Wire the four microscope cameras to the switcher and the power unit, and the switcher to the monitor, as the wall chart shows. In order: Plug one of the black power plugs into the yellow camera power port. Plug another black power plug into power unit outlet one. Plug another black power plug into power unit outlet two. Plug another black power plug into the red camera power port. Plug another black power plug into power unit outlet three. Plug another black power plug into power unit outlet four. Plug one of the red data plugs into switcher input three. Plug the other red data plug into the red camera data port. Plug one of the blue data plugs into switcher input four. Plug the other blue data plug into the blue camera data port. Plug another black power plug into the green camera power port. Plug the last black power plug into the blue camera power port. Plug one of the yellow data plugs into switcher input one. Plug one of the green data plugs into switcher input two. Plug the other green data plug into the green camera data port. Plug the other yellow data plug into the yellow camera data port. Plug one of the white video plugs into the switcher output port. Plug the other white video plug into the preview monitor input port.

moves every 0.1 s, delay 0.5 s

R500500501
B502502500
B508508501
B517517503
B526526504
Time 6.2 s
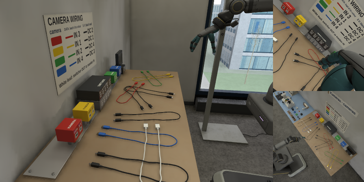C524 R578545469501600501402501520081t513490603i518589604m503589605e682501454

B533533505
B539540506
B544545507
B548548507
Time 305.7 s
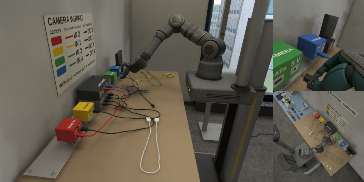C524 R478607550448585510498487599001t515530605i514550605m505538553e559523543

hold
R499499500497504500500
R499499500494508500500
R498499500493509500500
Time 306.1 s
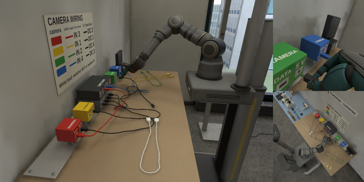C524 R476607550447584510497486599001t515530605i513550605m505538553e559523543

R498499500494508500500
R497499500496505500500
R497499501
R496499501
R496499501
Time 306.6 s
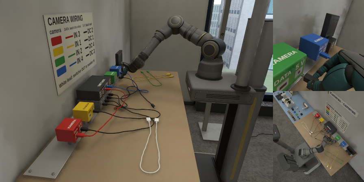C524 R476607550448585509503491600001t515530605i513550605m505538553e558524543

R496499500
R496499500
hold
R497500501
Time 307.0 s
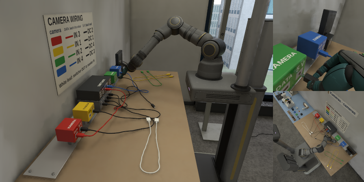C524 R475607550448585509507494600001t515530605i513550605m505538553e558524543

R497500501t500512496i502487496
Rt501515494i503485494
Rt501517494i503482493
Rt502519492i504480491
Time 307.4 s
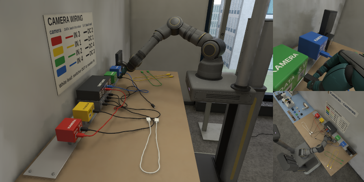C524 R474607550448585509507494600001t514531605i513550605m505538553e557525543

Rt502521491i504478490
Rt503523489i505476488
Rt503524489i505475488
R498500499500502500500t503525488i505474487
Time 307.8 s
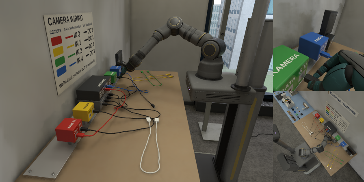C524 R474607551448585509508494600000t514531604i514550606m505538553e557525542

R497501499500504500500
R496501498500505500500
R495502498500506500500
R494502498500507500500
